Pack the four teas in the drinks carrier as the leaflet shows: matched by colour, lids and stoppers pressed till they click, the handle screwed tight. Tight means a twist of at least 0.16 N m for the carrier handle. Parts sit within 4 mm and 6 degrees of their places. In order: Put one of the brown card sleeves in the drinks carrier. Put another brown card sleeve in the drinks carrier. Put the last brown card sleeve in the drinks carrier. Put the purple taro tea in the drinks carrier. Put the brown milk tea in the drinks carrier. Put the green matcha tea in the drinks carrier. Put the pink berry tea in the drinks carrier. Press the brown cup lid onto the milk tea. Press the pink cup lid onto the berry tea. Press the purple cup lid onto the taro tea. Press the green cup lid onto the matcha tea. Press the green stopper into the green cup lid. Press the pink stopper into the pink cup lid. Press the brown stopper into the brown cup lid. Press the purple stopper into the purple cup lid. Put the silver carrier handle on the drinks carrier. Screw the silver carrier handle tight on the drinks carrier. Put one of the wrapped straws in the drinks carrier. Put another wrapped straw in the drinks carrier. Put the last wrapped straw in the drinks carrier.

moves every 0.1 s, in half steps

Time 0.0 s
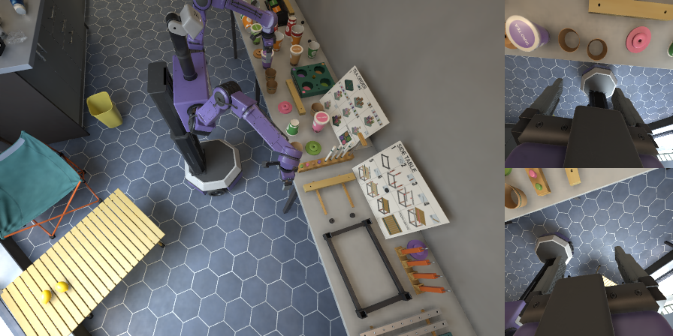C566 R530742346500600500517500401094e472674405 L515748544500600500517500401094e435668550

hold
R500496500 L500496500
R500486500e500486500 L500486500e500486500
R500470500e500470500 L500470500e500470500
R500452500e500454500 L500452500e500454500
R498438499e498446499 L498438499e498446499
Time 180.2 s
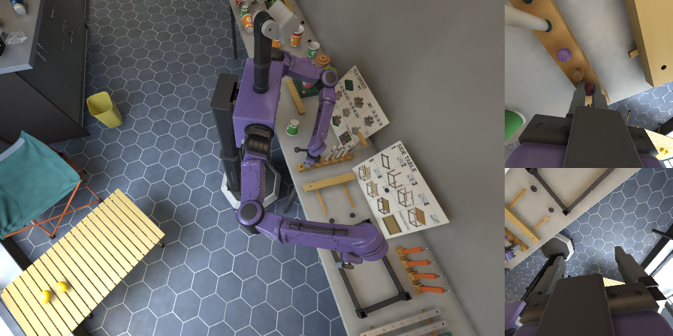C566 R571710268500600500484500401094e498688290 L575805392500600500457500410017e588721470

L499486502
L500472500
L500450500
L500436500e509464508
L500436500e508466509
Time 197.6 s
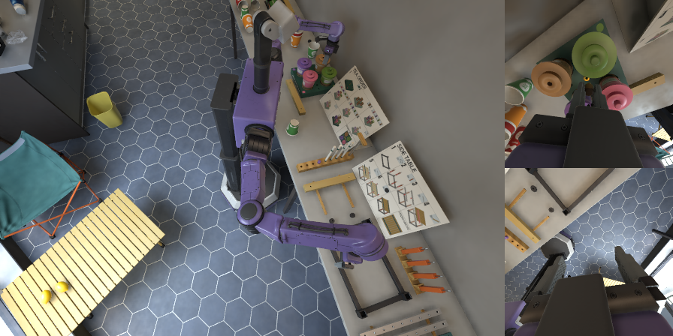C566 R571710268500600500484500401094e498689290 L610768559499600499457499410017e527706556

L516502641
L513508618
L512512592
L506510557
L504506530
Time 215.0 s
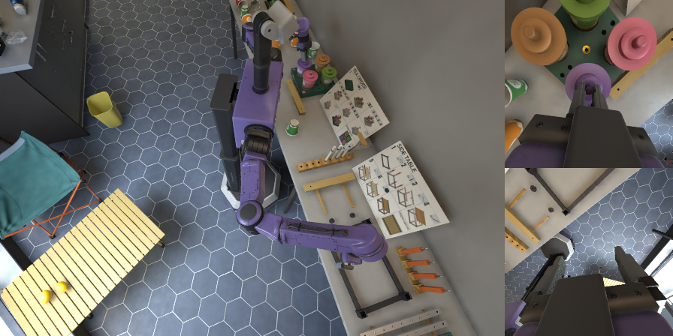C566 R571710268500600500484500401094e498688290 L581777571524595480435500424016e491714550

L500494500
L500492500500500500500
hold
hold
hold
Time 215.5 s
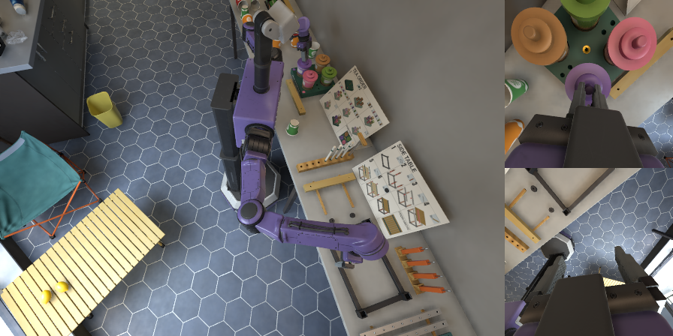C566 R572710268500600500484500401094e498688290 L581777571523595480435500424016e491714550

hold
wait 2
L498496499
L497498498
L496500495
L498504496500500500518
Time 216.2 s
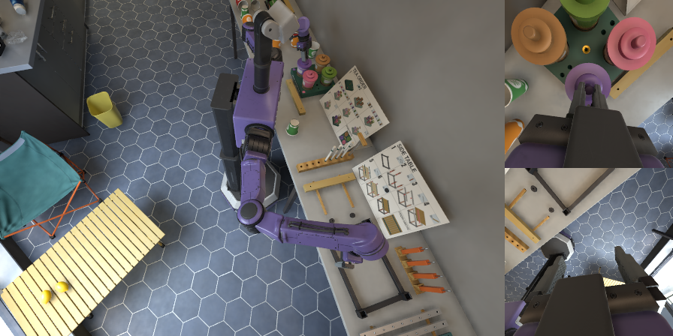C566 R571710268500600500484500401094e498688290 L581777571524595480435500424016e491714550

L498504499
hold
hold
L500502500
hold
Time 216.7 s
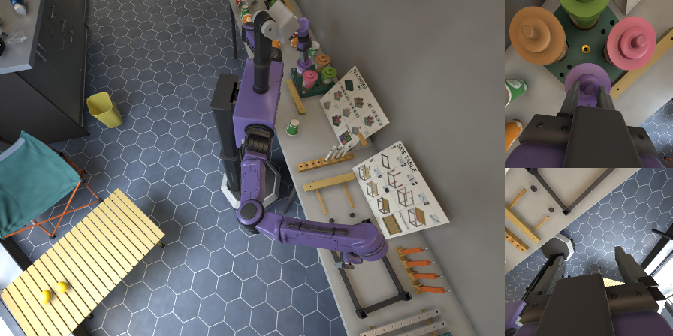C566 R571710268500600500484500401094e498688290 L581777571524595480435500424034e491714550

hold
L498480499
L500460496e498498499
L507442481500502500500
L515434458502504501500
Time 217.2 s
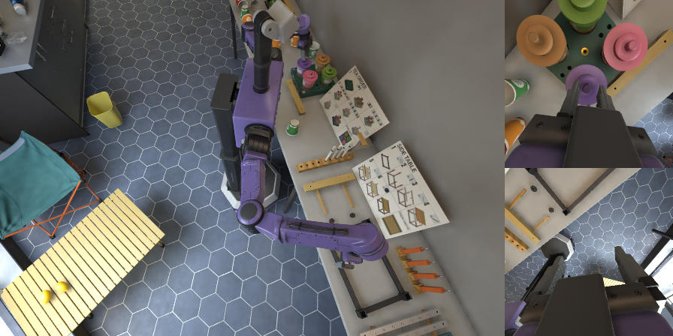C566 R571710268500600500484500401094e498688290 L581771569524595480435500424034e490713549

L527446425502508504500
L537462396504512505500
L544476375503514506500
L547482366504514505500
L547486363504516505500
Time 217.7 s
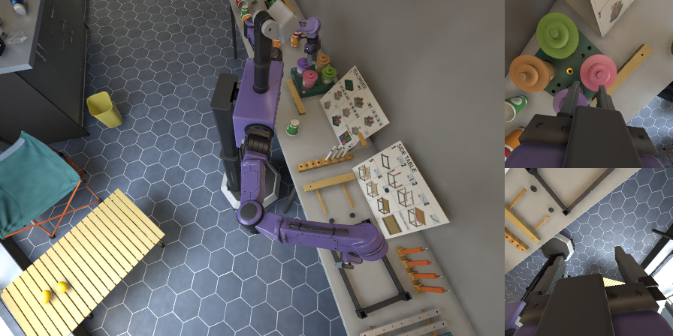C566 R571710268500600500484500401094e498688290 L589764548519596482429500429034e494709551

L548488361504516505504
L548488361504516505500
L549488362504514505500
L549488362506514506500
L548486361506514506500
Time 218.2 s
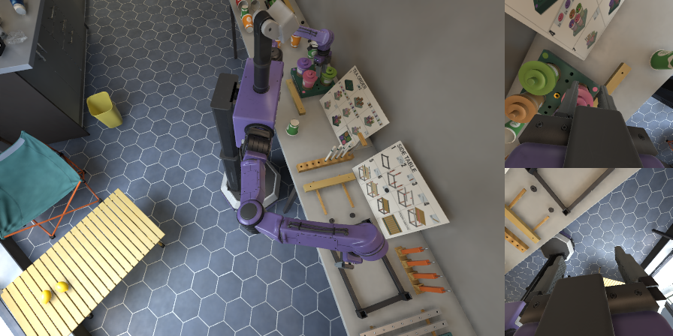C566 R571710268500600500484500401094e498688290 L599762521514598484423500437038e509705555

L547486363504516505500
L547488363505516503500
L548488364505516503500
L549486362505514503500
L549486362505514503500
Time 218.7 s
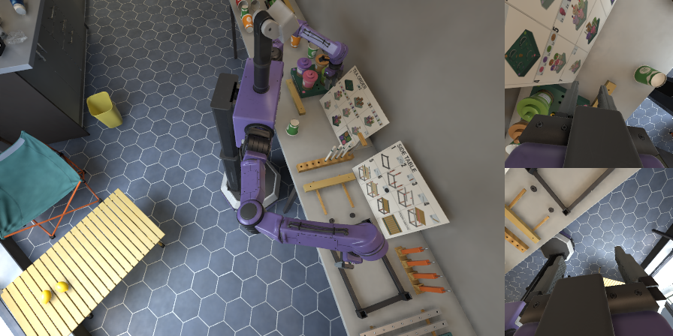C566 R571710268500600500484500401094e498688290 L608759494509599487416500445038e535703554

L549486362505514503500
L549486362505516503500
L548486361505516503505
L547486363505516503500e625482411
L548486364505514503497e618484399
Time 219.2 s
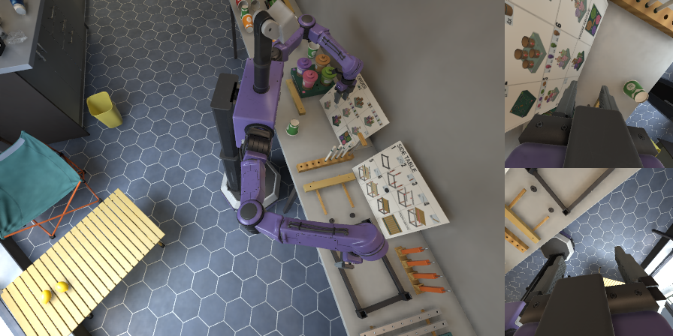C566 R571710268500600500484500401094e498688290 L618757466505599490411500454043e563699541

L549486362506514501500e610488390
L549486362506514501500
L549488362506516501500
L549486362506516501500
L549486362506516501500e564492361
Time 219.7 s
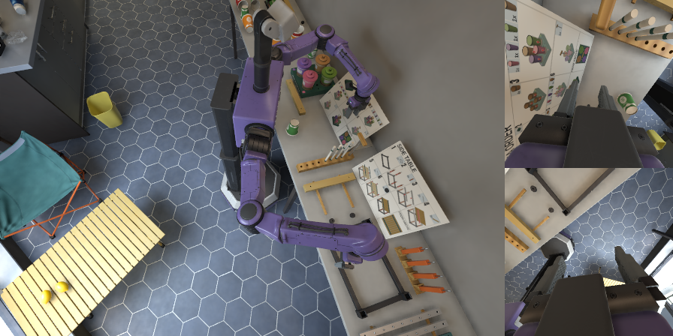C566 R571710268500600500484500401094e497688290 L628754439502600495407500464040e583696517

L550486365506514501500e554494351
L549490367506514501500e541504348
L546492372506514501500
L540496391504512500500
L530500416503510499500
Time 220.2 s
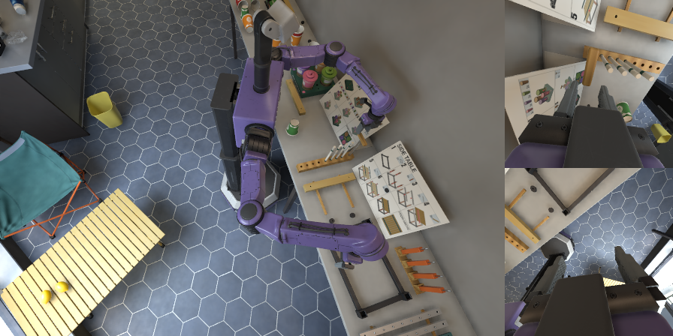C566 R571710268500600500484500401094e497688290 L637753414500600500404500472040e591696487

L520502449
hold
hold
hold
hold
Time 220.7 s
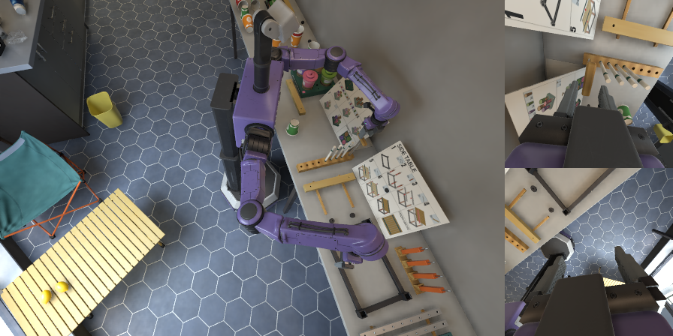C566 R571710268500600500484500401094e497688290 L639753410500600500403500474040e591696479

hold
hold
hold
L502500501
hold
L502500501
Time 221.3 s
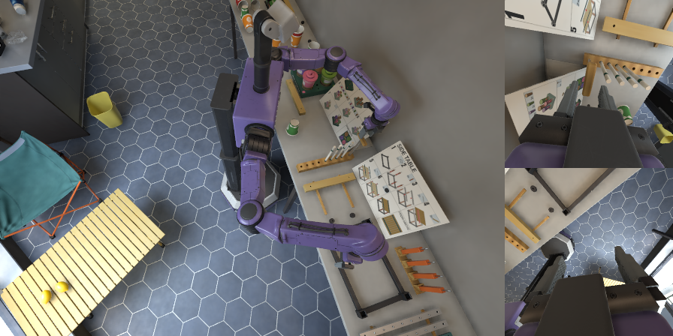C566 R571710268500600500484500401094e497688290 L639753410500600500403500474040e591696479

hold
hold
L501512498
L501524498
L501538498
L501542498500498500500e501528498
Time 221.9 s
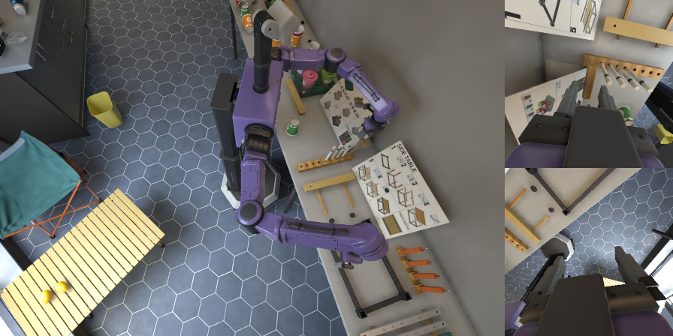C566 R571710268500600500484500401094e497688290 L639756409500600500403500474040e591697479

L501546498e500530500
L500548500
L500544500500500500500
L499540502
L500528500
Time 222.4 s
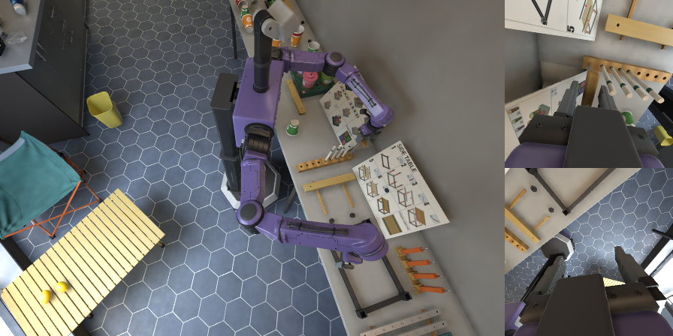C566 R571710268500600500484500401094e497688290 L639765409500600500404500474040e591702478

hold
hold
L500500500500500500472
hold
hold
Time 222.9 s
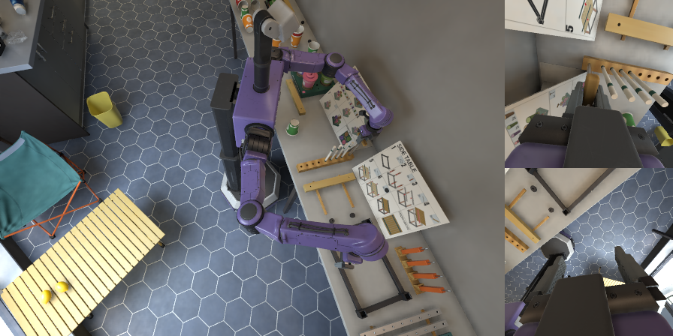C566 R571710268500600500484500401094e497688290 L639767409500600500404500474024e591703478

hold
L499498502
L499484502
L499468502
L500444500
L500428500
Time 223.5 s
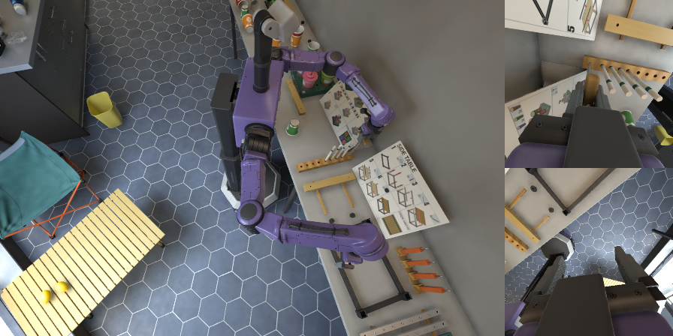C566 R571710268500600500484500401094e497688290 L639762409500600500404500474024e591701478

L500426500e497466501
L500438500e496478502
L500460500e497488501
L500478500
hold
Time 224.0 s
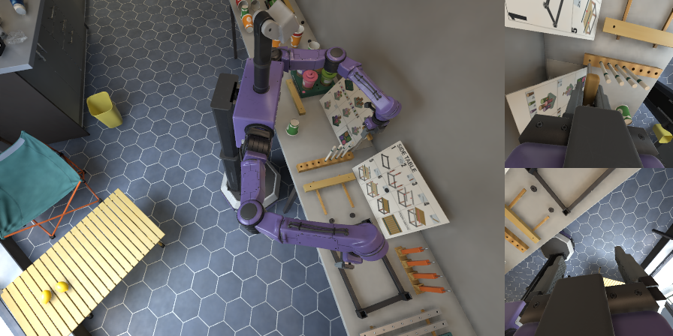C566 R571710268500600500484500401094e498688290 L639752409500600500404500474024e591696478

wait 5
L497500501
hold
hold
hold
L496484514
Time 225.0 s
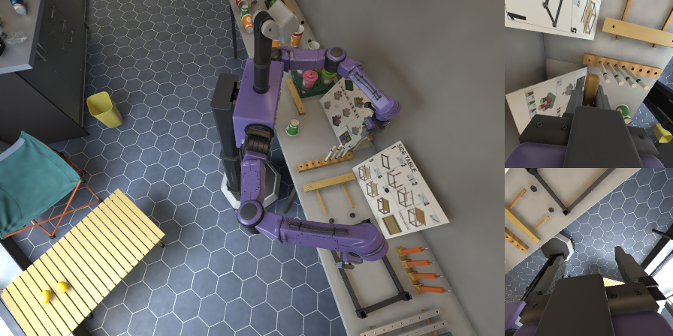C566 R571710268500600500484500401094e498688290 L639752409500600500404500474024e591696478

L492470530
L485452563
L478446591
L472454617e483476622
L465466632e474486633
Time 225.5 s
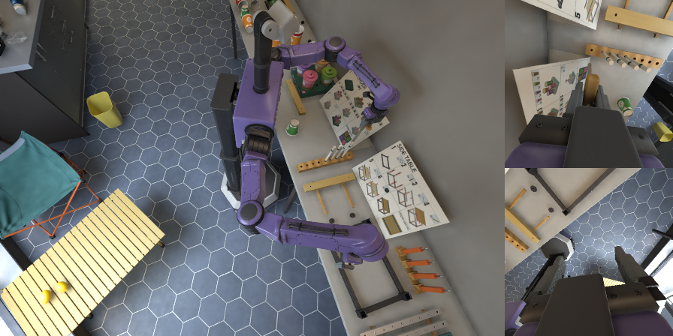C566 R571710268500600500484500401094e498688290 L636744421501600500404501474024e590691492

L462478642e465496637
L463484645e455500634
L462486646
L461486644
L460486645
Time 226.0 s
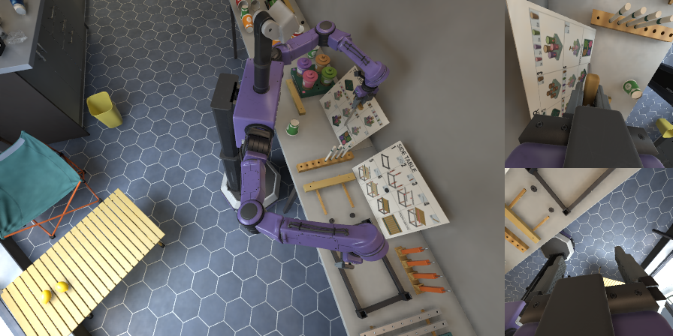C566 R571710268500600500484500401094e498688290 L629740449501600500404501474024e581691519

L460488645e424514608
L462488646
L462488646
L462488646
L462488646
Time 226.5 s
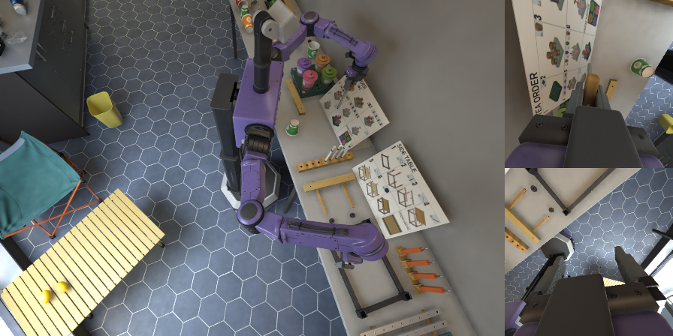C566 R571710268500600500484500401094e498688290 L622738478501600500404500474024e565693539

L462486646502502501500
L461488644
L463488645
L463488645
L462488646
